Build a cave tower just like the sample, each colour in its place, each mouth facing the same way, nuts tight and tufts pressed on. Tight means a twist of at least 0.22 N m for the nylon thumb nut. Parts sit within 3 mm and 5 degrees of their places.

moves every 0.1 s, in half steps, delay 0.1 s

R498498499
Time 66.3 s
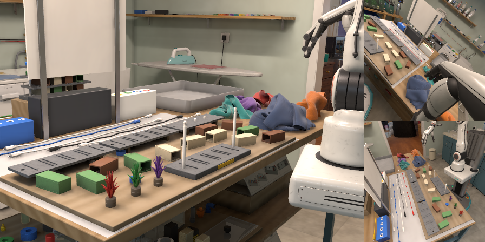C514 R630525616500600499407500538136t521485675i530648677m506649678r482650673l460647646e617452517

B497503496
R498500499 B489511487
B480523475
B471533463
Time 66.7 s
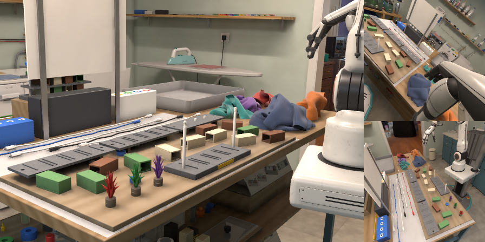C514 R636526610500600499409501541136t521485675i530649677m506649678r482650673l460647646e620452511

B465540455
B462543451
B463543452
B466539456
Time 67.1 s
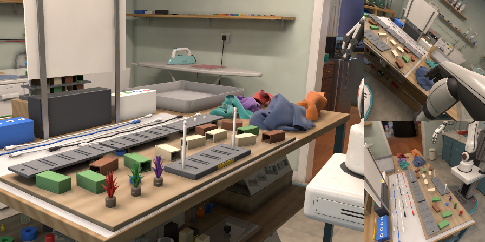C514 R660525583499600499416500554136t521485675i530649677m506649678r482650673l460647646e629452488

B473531464
B481522473
B491510487
hold
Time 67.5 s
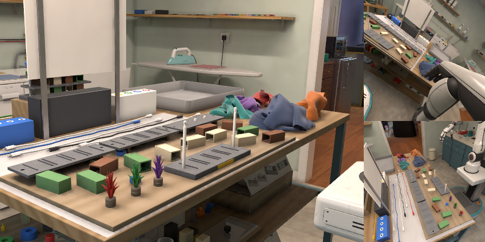C514 R671525566499600500421499561136t521484675i530649677m506649678r482650673l460647646e633452475

hold
hold
hold
hold
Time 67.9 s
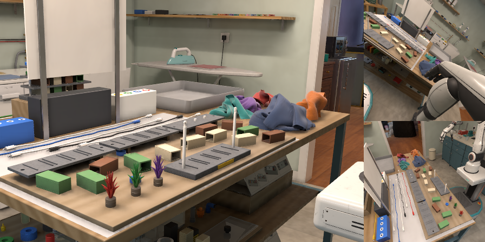C514 R671525567499600499420500561136t521485675i530649677m506649678r482650673l460647646e633452475

hold
R474506501500492500500t500503501i500497501m500496500r500496500l500497501
R448516504500484500500t500509501i500491501m500490500r500491500l500493504
R421524506500478500500t500512501i500489501m500488500r500488500l500493504
R408530507500472500500t500511500i500489500m500488500r500488500
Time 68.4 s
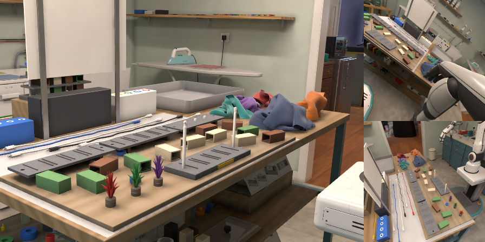C514 R664528568500600499416500554128t521492677i530641679m506642678r482642673l460642648e631451474

R404532506500470500500t500511500i500489500m500488500r500488500l501494503
R401536506502470501500t500512500i500489500m500488500r500488500l501491504
R404536506502470501500t500502500i500496500m499500500r500495500
R401536506500470503500t500508500i500498500m500498500r500496500l500493503
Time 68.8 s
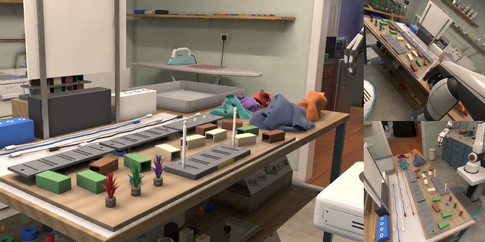C514 R643536569501600499406501534099t521506677i530626678m506626678r482626673l461632653e628451475

R401536506500470503500t500502500m500497500l500499500
R401536506500470503500t500504500i500497500r500497500l500496501
R400536508500470503500i500497500m500496500
R400536508500470503500t500501500i500501500m500499500
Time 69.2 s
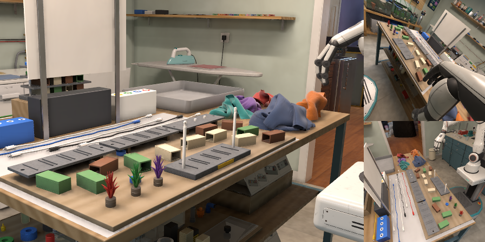C514 R621544571501600499401501511094t522510677i530625678m505624678r482624673l462623656e626452479

R401536506502470504500t500512500i500496500m500497500
R404536506503470502500t500501500i500499500m500499500l499506498
R402538505502470501500t500504500i500498500m500498500l499505498
R404536506500470503500t500494500m500501500l498508498
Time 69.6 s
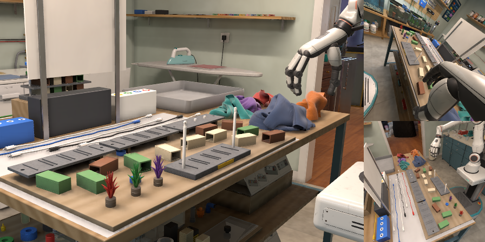C514 R600552572502600499401502487086t521515677i530622678m506622678r482623673l462621657e623453486

R401536506502470504500t500496500l499505499
R401536506502470504500m500501500l498506498
R402534508502472504500l500501499
R402536508500470503500l500499500
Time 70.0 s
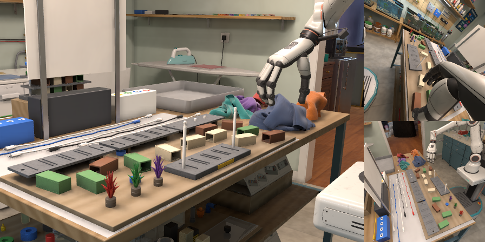C514 R578560573502600499406501465090t521511677i530622678m506622678r482623673l461627655e617457497

R404536506500470503500
R401538506502470504500
R404536506502472504500
R406536506500472503500
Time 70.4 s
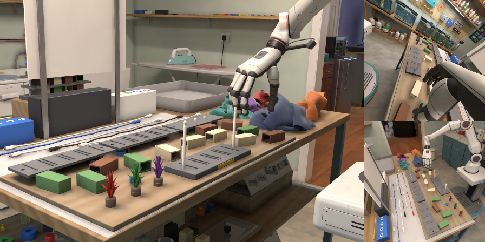C514 R556569575501600499417501444090t521511677i530622678m506622678r482623673l461625655e606465509

R404538506500470503500
R406536506502472504500
R418534504503474502500
R433528503502480501500
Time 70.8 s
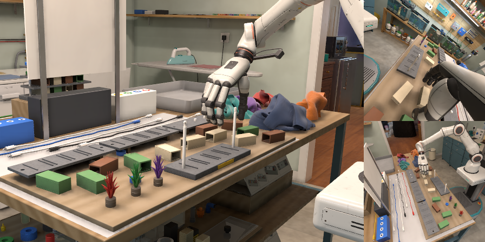C514 R536577576501600499432500427090t521511677i530622678m506622678r482623673l461625655e594476519

R464514501500490503500
R489504502
hold
R503498500502500501500
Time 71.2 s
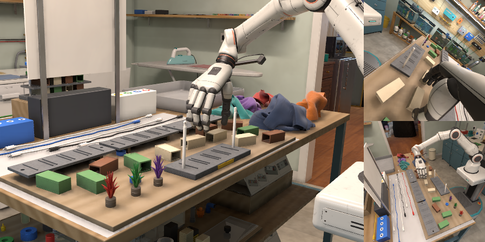C514 R529580577501600499437500422090t521511677i530622678m506622678r482623673l461625655e590480521

hold
R504498498
R512504501
R518510506
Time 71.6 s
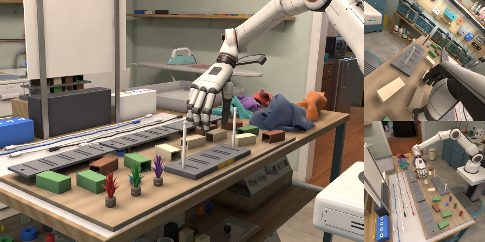C514 R529580577500600500437500422090t521511677i530622678m506622678r482623673l461625655e591480521

R515516503
R506518499
R501520498
R500518500
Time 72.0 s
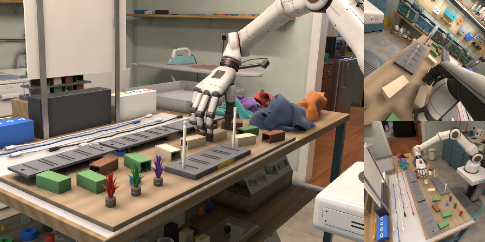C514 R531584578500600500437500422090t521511677i530622678m506622678r482623673l461625655e591481523

R501510498
hold
R501498498
Rt500502500i500499500m500497500r500497500l500497500
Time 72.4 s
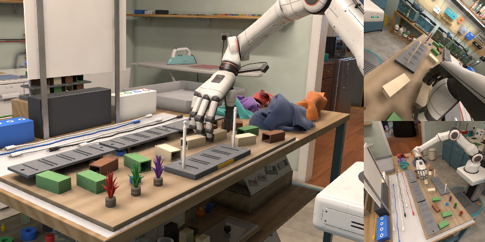C514 R531587578500600500437500422090t521511677i530622678m506622678r482623673l461625655e591481523

Rt500508500i500493500m500492500r500492500l500492500
Rt500511500i500489500m500488500r500488500l500489500
Rt500510500i500489500m500495500r500495500l500496500
Rt500503500i500495500r500495500l500496500
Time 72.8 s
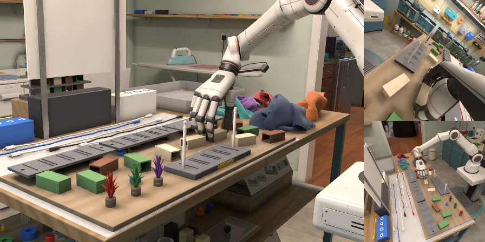C514 R531587578500600500437500422072t521519677i530613678m506613678r482613673l461615655e591481523

Ri500499500m500498500r500495500l500495500
Rt500510499i500495499m500496499
Rt501518498i500491499m500494499l500498500
R501496498t501519498i500490499
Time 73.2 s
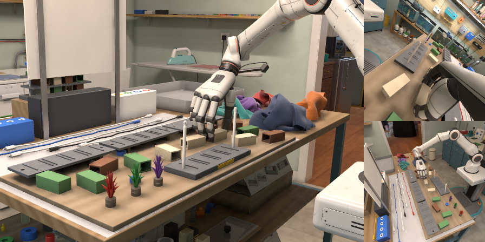C514 R531587578500600500437500422070t521521677i530612678m506612678r482608673l461610655e591481523

R501490498t501520497i500488499m500492499r500498500l500499500
R501482498t501520497r500497500l500497500
R501470498t501519497
R501462498t501518498
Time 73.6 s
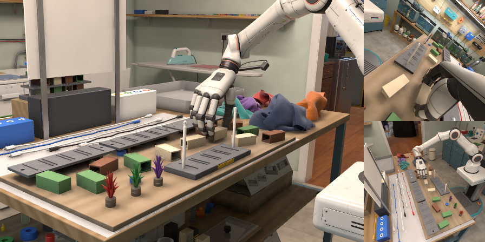C514 R531583578500600500437500422070t522522677i530612678m506612678r482605673l461608655e591480522

R501474498t501517498i500489499
Rt501516498m500493499
Rt501515498i500490499
Rt500514498
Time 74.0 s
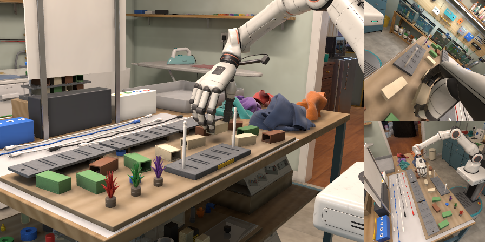C514 R531580578500600500437500422070t522520677i530612678m506612678r482605673l461608655e592479521

Ri500491499m500494499
Rt501514499
R501496498t501513499
R502496497i500492499
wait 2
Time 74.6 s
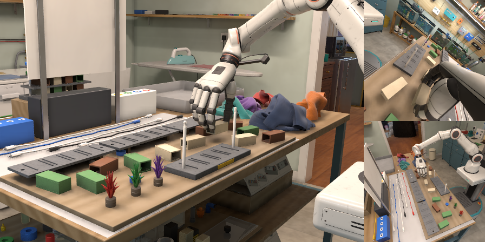C514 R531580578500600500437500422070t522520677i530611678m506612678r482605673l461608655e592479521

hold
R498486486500508500500
R494474471500518500500
R491460458502528501500
R490458453500532503500
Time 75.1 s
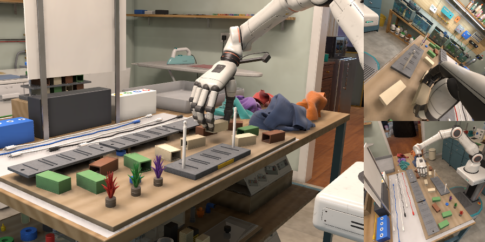C514 R530577574501600500430501429070t522520677i530611678m506612678r482605673l461608655e594472514

R489456447499534502500
R488456446499534502500
R489454447500536500500
R491456448500536500500
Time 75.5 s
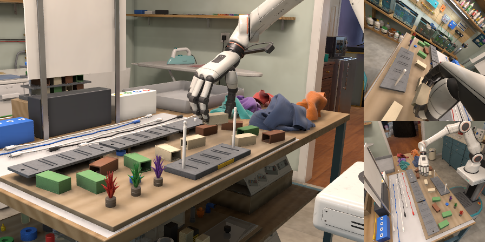C514 R528568563500600500414500449070t522520677i530611678m506612678r482605673l461608655e600461500

R488456446500534503500
R489456447500534503500
R489458447499534502500
R489462447499534502500
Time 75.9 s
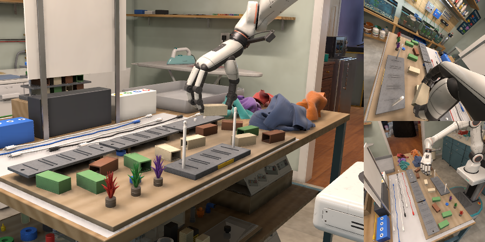C514 R525559551500600500403500476070t522520677i530611678m506612678r482605673l461608655e608454483

R489480447502534501500
R489500447502534501500
R489520447499534502500
R490534450499534502500
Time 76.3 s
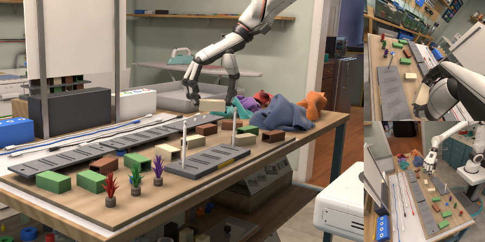C514 R522556540500600500400500502070t522520677i530611678m506612678r482605673l461608655e615451470

R488540449502534501500
R489542447502534501500
R490536453500530500500
R490534456500528500500
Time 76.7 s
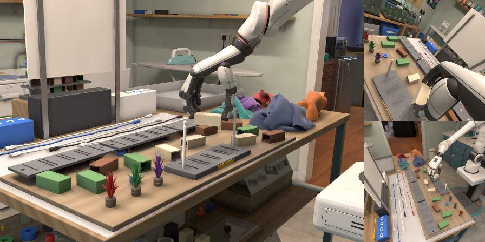C514 R520566529500600500404500529070t522520677i530611678m506612678r482605673l461608655e619450464

R492528464502524501500
R494522471502518501500
R495516476500514500500
R495518479500514500500
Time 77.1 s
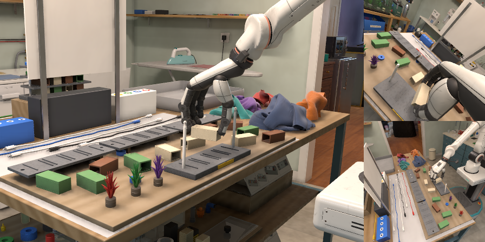C514 R518572522500600500411500545070t522520677i530611678m506612678r482605673l461608655e621450463

R495518479500514500500
R497516478499514502500
R495516479499514502500
R494516481500514500500
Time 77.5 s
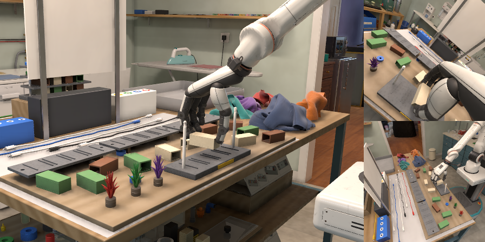C514 R517576517500600500416500554070t522520677i530611678m506612678r482605673l461608655e620450463

R496514485500510500500
R499508492500506500500
hold
hold
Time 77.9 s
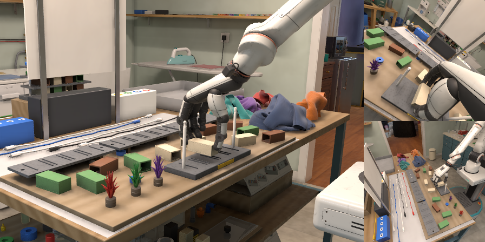C514 R516578514500600500419500559070t522520677i530611678m506612678r482605673l461608655e619450464

hold
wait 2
R502500501
hold
hold
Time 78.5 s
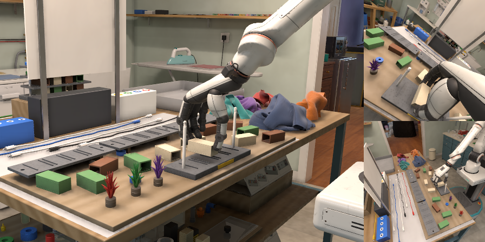C514 R516579515500600500419500559070t522520677i530611678m506612678r482605673l461608655e619450464

hold
R507504500
R513510499
R510514500
R504514501500502500500
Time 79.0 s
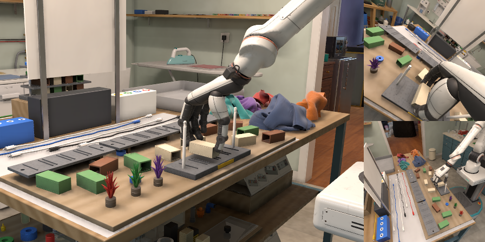C514 R518580515500600500419500559070t522520677i530611678m506612678r482605673l461608655e618450464

R502512501
R502510501t500510499i499495499m500496499
R503506500t500503500i500498500m500499500
Rt500499500i500501500m500501500r500501500l500501500
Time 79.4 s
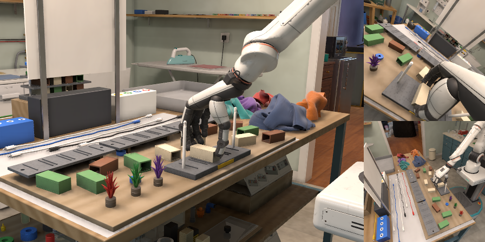C514 R518583515500600500420500560070t522520677i530612678m506612678r482605673l461608655e616450465

Rt500499500m500501500r500502500l500502500
Rt500498500i500501500m500502500r500503500l500503500
Rt500498500i500502500m500502500r500503500l500503500
Rt500495500i500506500m500505500r500507500l500507500
Rt500492500i500509500m500508500r500515500l500515500
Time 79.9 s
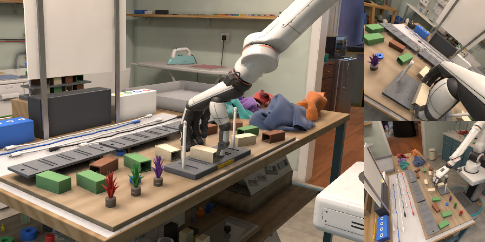C514 R518583515500600500420500560076t522517677i530614678m506615678r482609673l461611655e617450465

Rt500494500
Ri500503500
hold
hold
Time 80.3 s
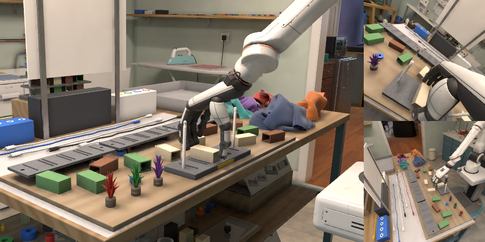C514 R518583515500600500420500560091t522510677i530622678m505622678r482623673l461626655e617450465

hold
R502476504502502501500
R501458508500506500500t500501500
R503458517500514500500
R505476526500522500500
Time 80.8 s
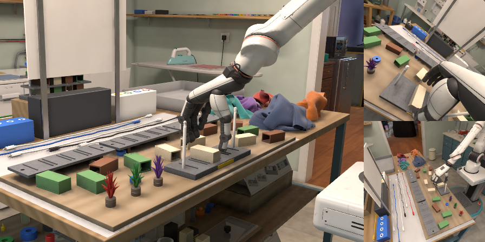C514 R518577517500600500424500564090t522511677i530622678m505622678r482623673l461626655e620450463

R508482536500528500500
R509484542500534500500
R510484544500538500500
R512484544500538500500
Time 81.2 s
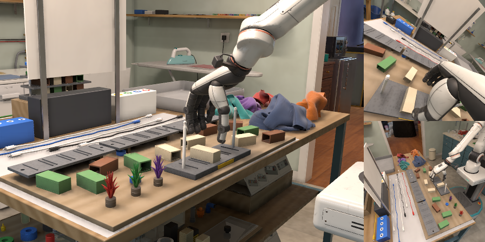C514 R520573525500600499442500581090t522511677i530622678m506622678r482623673l461626655e619450464

R515484543501536498500
R515484541503536500500
R515486541503536500500
R518486540501538498500
